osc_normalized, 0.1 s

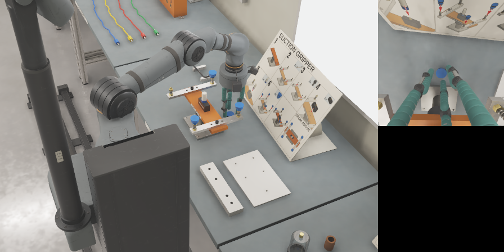R 371 -518 40, 0 0 -100, -72 -70 0, 40. Base. Camera -870 225 1273, 67 -31 -67, -41 -91 0

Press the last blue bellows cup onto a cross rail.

[-0.002, 0.000, -0.027, 0.000, 0.000, 0.000, 0.38, 0.000, 0.000, 0.000]
